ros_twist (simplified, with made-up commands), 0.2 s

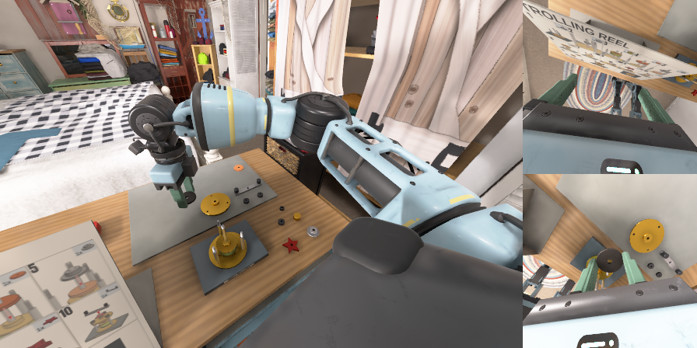R 552 -94 174, 0 0 -100, 78 -63 0, 44. L 436 282 338, 0 0 -100, 0 -100 0, 110. Base. Head -38 39. Camera 180 -53 505, 61 -48 -63, -62 -79 0

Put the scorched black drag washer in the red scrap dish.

right_twist: {linear: {x: 0.153, y: 0.054, z: 0.002}, angular: {x: -0.02, y: 0.02, z: -0.07}}
right_gripper: {position: 0.036}
left_twist: {linear: {x: 0.000, y: 0.000, z: 0.000}, angular: {x: 0.00, y: 0.00, z: 0.00}}
left_gripper: {position: 0.110}
cmd_vel: {linear: {x: 0.000, y: 0.000}, angular: {z: 0.00}}
head: {pan: 0.00, tilt: 0.00}
